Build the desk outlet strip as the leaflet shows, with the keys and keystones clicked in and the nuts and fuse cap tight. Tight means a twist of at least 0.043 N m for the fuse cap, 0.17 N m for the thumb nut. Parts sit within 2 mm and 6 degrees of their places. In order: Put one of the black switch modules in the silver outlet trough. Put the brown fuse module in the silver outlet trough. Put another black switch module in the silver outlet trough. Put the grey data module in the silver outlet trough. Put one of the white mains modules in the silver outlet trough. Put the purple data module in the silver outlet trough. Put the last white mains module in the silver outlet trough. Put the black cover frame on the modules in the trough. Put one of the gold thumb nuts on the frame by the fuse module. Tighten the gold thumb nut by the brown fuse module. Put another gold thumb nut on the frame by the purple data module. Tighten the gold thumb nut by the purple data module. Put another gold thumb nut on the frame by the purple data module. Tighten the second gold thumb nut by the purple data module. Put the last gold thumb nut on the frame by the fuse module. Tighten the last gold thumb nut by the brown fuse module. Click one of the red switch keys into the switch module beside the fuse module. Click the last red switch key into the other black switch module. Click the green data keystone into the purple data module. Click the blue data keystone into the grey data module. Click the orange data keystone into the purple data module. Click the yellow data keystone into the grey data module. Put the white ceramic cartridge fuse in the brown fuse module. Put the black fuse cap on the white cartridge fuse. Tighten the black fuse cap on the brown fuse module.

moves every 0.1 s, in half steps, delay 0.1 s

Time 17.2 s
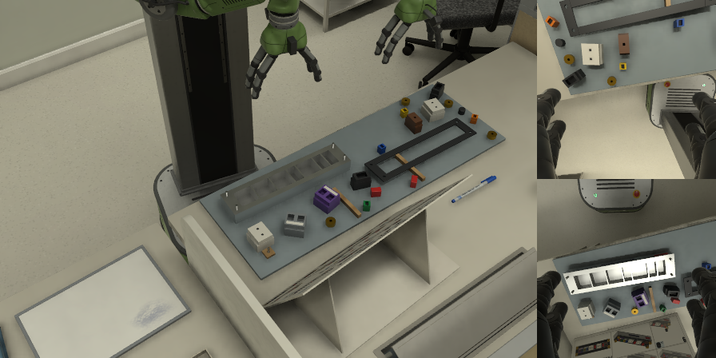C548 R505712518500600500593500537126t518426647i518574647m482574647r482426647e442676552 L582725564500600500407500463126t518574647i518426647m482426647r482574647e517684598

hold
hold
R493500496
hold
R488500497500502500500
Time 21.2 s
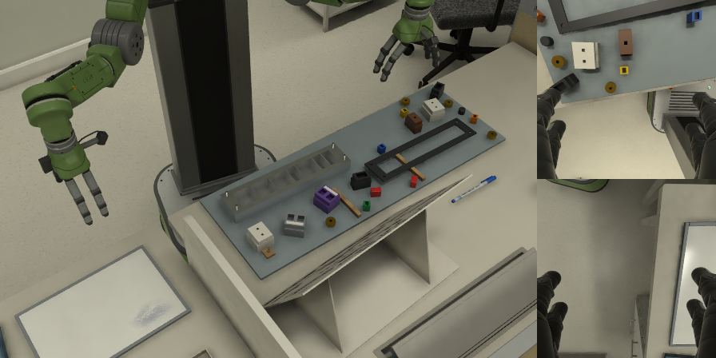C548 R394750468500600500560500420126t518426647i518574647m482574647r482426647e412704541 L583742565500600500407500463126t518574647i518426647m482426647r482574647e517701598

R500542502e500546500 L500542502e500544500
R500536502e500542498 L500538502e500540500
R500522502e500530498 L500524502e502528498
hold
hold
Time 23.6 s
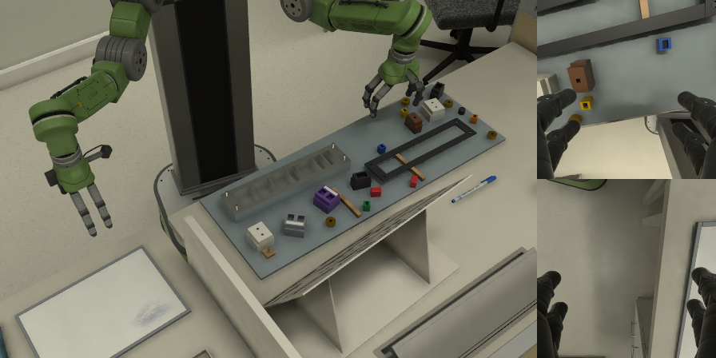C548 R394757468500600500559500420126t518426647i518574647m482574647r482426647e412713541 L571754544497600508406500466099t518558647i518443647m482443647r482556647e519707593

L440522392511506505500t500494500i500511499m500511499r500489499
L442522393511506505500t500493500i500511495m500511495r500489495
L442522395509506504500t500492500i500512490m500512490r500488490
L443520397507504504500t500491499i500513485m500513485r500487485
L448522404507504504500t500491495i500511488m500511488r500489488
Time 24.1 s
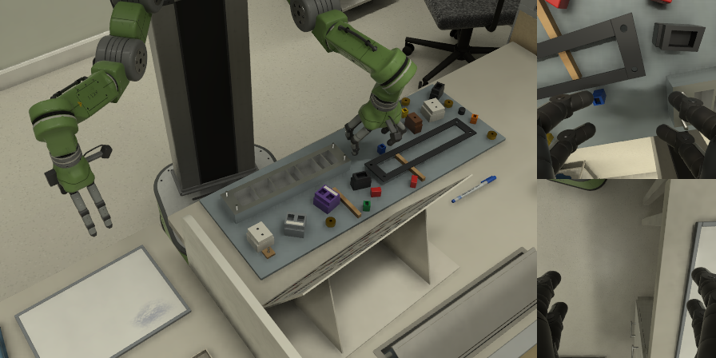C548 R394757468500600500560500420126t518426647i518574647m482574647r482426647e412713541 L556760516495598520404501471070t518548647i518462640m482462640r482538640e524702574

L461526428t500491491i500503493m500503493r500497493
L477528458500502502500t500491489i500503498m500503498r500497498
L491518484t500489488
L498506498t500488497i500509497m500509497r500490497
Lt500503503i500501500m500501500r500499500
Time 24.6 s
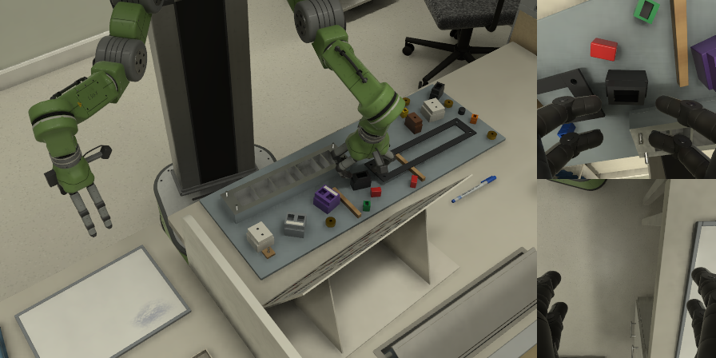C548 R394757468500600500560500420126t518426647i518574647m482574647r482426647e412713541 L549766503494597524404500473042t518530633i518472630m482472630r482528630e525701560

Lt500502499
Lt500501495
Lt500496494
L501500504t500494498i500509496m500509496r500491496e500508498
Lt500501500i500499500m500499500r500501500
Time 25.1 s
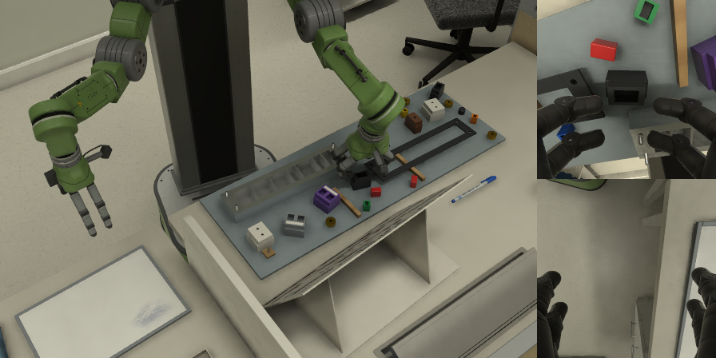C548 R394757468500600500560500420126t518426647i518574647m482574647r482426647e412713541 L549766503493597523404500473041t518529631i518473630m482473630r482527630e525701560

L501498504t500499500
R500498502 Lt500501500i500495502m500495502r500505502
hold
hold
L500508502502498500500
L500514502
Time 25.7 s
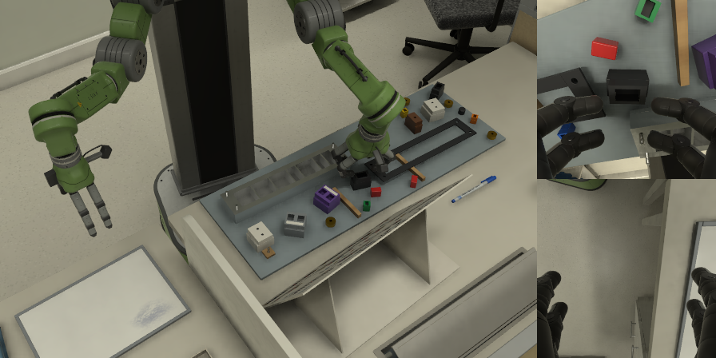C548 R394757468500600500560500420126t518426647i518574647m482574647r482426647e412713541 L549766503493597523404500473042t518529631i518471631m482471631r482529631e525702560

L500518502
L502514502
L500514502
L500508502
L500504502
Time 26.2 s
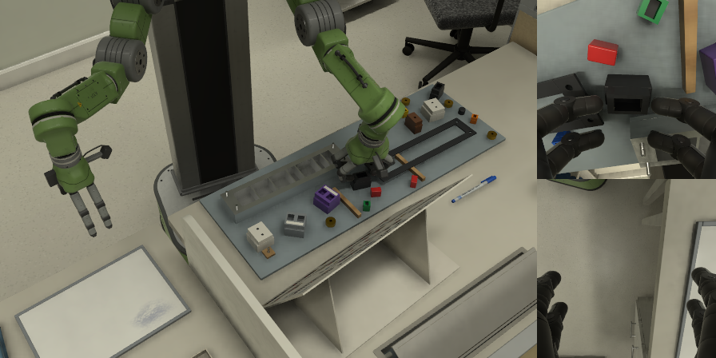C548 R394757468500600500560500420126t518426647i518574647m482574647r482426647e412713541 L549770503493597524404500472042t518529631i518471631m482471631r482529631e526703560

hold
hold
Lt500494500i500503500m500503500r500497500
Lt500492500i500505500m500505500r500495500
L500500502i500505500m500505500r500495500
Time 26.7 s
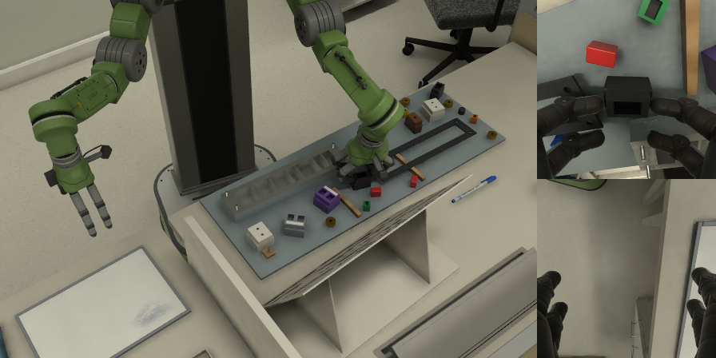C548 R394757468500600500559500420126t518426647i518574647m482574647r482426647e412713541 L549771503493597524404500472036t518525631i518473631m482473631r482527631e526703560

Lt500499500i500502500m500505500r500495500
Lt500503499i500500499m500505500r500495500
Li500501500m500502500r500498500
Lt500499498i500506498m500504498r500496498
Lt500493497i500512496m500509496r500491496
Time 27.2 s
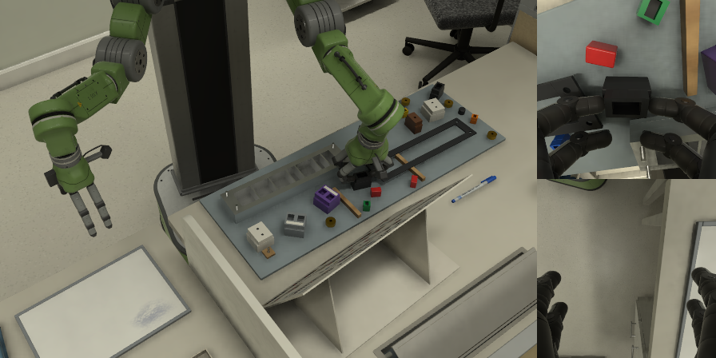C548 R394757468500600500560500420126t518426647i518574647m482574647r482426647e412713541 L549771503493597524404500472035t518526630i518474630m482479630r482521630e526703560

Lt500490496i500515494m500512494r500488494
Lt500491497i500513495
Lt500490497i500514495m500507498r500493498
L502496502m500503500r500497500
L502482502500510500500
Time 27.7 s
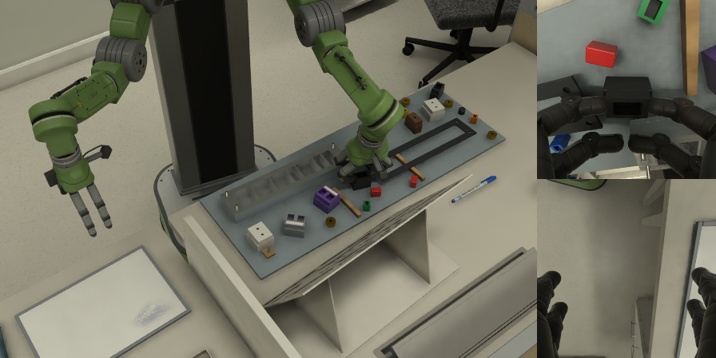C548 R394757468500600500559500420126t518426647i518574647m482574647r482426647e412713541 L549771503493597524404500472031t518524630i518477630m482491625r482509625e526703560

L499466504500522500500m500499501r500501501
L494452509500538500500t500493497i500511496m500497502r500503502
L489448514500552500500t500495498i500509497m500494503r500505503
L482456516500562500500t500496498i500507498m500494503r500506503
L475468519500564500500t500496498i500506498m500494502r500506502
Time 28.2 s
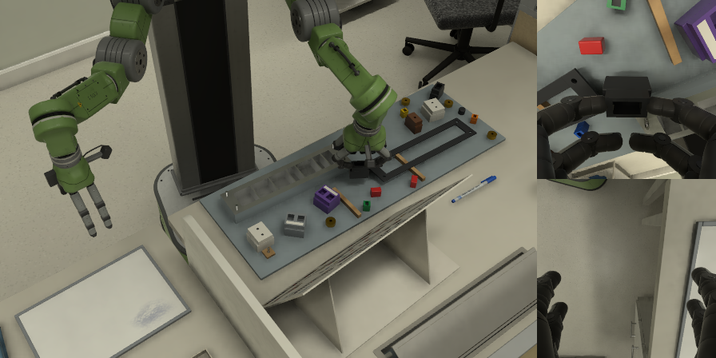C548 R394757468500600500559500420126t518426647i518574647m482574647r482426647e412713541 L548761505501597524400500502032t518524631i518476631m482488627r482512628e523701562

L471482520502564500500t500497498i500505498
L469490520502564500500m500496501r500504501
L467496519502564500500t500496498i500507498m500499500r500501500
L465498521500562500500t500493497i500510496m500504498r500496498
L462500522500562500500t500491496i500514494m500508496r500492496
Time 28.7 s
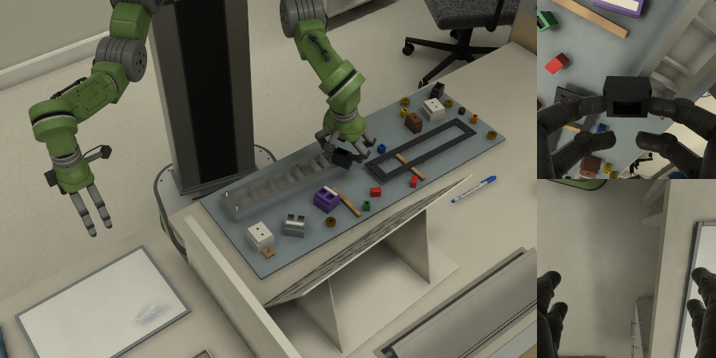C548 R394757468500600500559500420126t518426647i518574647m482574647r482426647e412713541 L540758509514597520417500556033t518525631i518476631m482483629r482517629e516705571

L458502521500560500500t500490496i500515493m500509496r500491496
L463510520502548500500t500489496i500517493m500507497r500493497
L470516516502534500500m500504499r500496499
L484514509t500490497i500515495m500501501r500500501
L495506505500506502500t500492497i500512496m500497502r500503502
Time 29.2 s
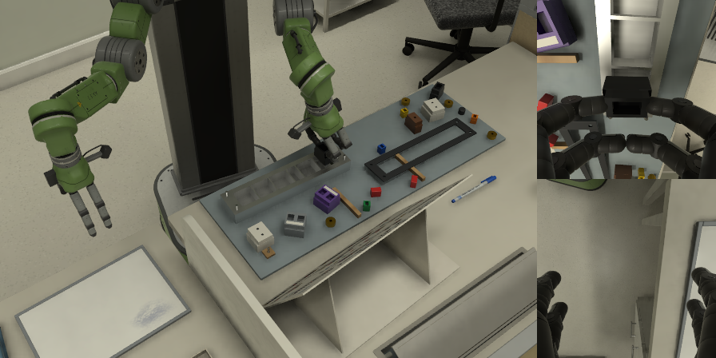C548 R394757468500600500559500420126t518426647i518574647m482574647r482426647e412713541 L532760513521597513448500586031t518524631i518476631m482492625r482507625e511711581

Lt500493497i500510497m500495503r500505503
Lt500494497i500508497m500494503r500506503
Lt500496498i500507498m500494503r500506503
L500502502500500498500i500506498m500495502
L499504504501500496500r500503501
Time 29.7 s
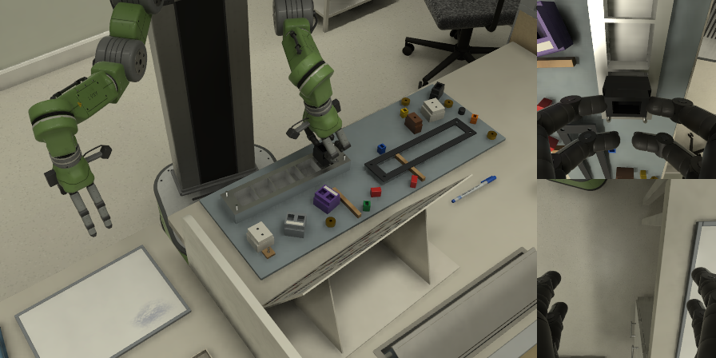C548 R394757468500600500560500420126t518426647i518574647m482574647r482426647e412713541 L532760513521597512449500586032t518524631i518476632m482486629r482514629e511712582

L499508504t500496499i500506498r500502501
L500510502
L500510502t500494498i500509497m500502499r500498499
L502510502t500493497i500511496m500504498r500496498
L502510502t500492496i500512495m500505498r500495497
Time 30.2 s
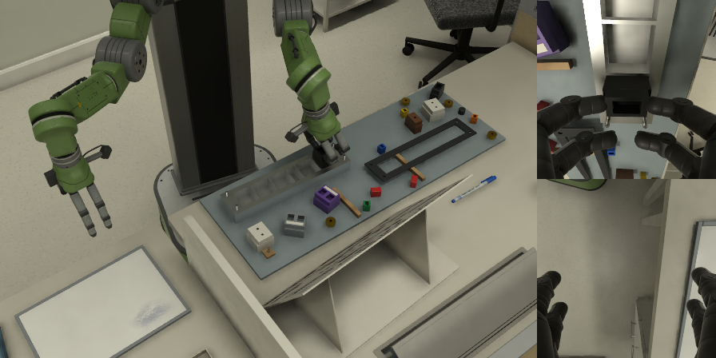C548 R394757468500600500560500420126t518426647i518574647m482574647r482426647e412713541 L531763514522597513449500586032t518524631i518476632m482485629r482515629e511713582

L502510502i500513495r500496498
L500510502i500512495
L500510502t500493497r500499500
L500510502i500510496m500499501r500501501
L502510502t500495498i500509497m500497501r500503502
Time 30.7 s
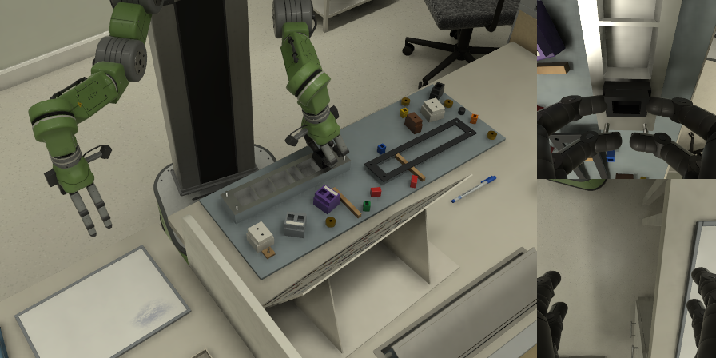C548 R394757468500600500559500420126t518426647i518574647m482574647r482426647e412713541 L531766514522597513449501586032t518524631i518476632m482488628r482511627e511714582

L502510502i500508497m500496501r500504501
L500510502t500496498i500507497m500496501r500504501
L500508502i500506498m500497501r500503501
L502508502
L502506502t500494498i500509497m500501500r500499500
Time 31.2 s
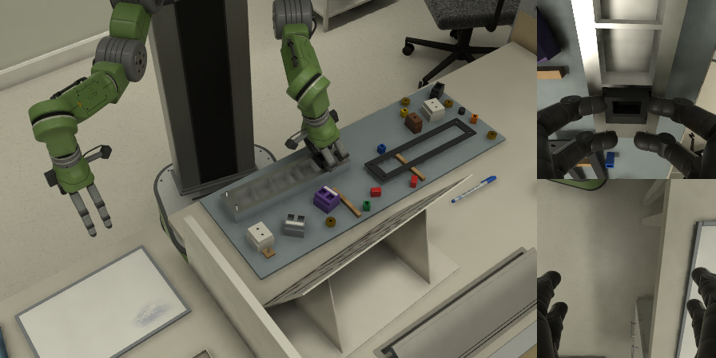C548 R394757468500600500559500420126t518426647i518574647m482574647r482426647e412713541 L531768514522597513449501586032t518524631i518476632m482484629r482516629e511715582

Lt500493497i500511495m500504498r500496498
Lt500492497i500513495m500505498r500495498
Lm500505498r500495498
Lt500494497i500510496m500502499r500498499
Lt500498499i500503499m500499500r500501500
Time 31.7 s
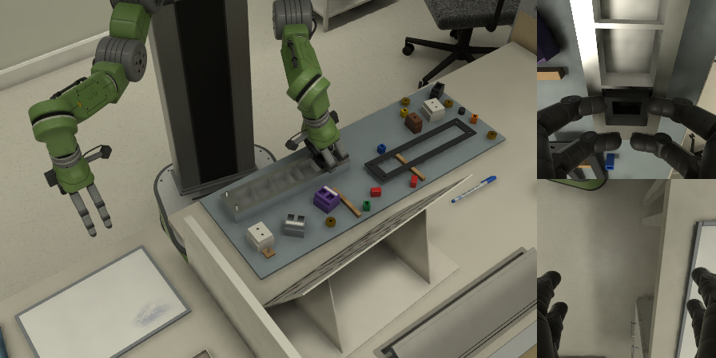C548 R394757468500600500559500420126t518426647i518574647m482574647r482426647e412713541 L531769514522597513449501586032t518524631i518476631m482489627r482511627e511715582

L500498502t500501500i500499500m500497501r500503501
L500496502t500501500i500499500m500496501r500504501
L502492502t500502500i500498500m500496501r500504501
L502470502t500502500i500498500m500496501r500504501
L509450506t500505500i500495500m500491501r500509501e503486497
L545456527503502497500t500505500i500494499m500488501r500512501e506494510
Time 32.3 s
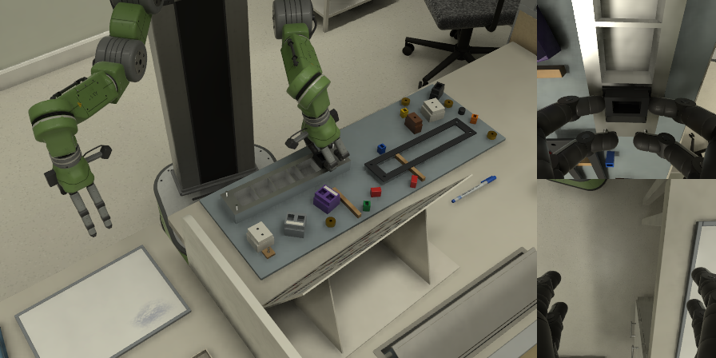C548 R394757468500600500560500420126t518426647i518574647m482574647r482426647e412713541 L531765514522597512449501586038t518527631i518473632m482484628r482516629e511714582

L587480552506502493500t500502499i500497499m500489501r500511501e511508525
L610496568507502489500i500501499m500493501r500508501
L616502569507502487500t500499500r500504501
L618504570509504486500m500498501
L616504569510504484500
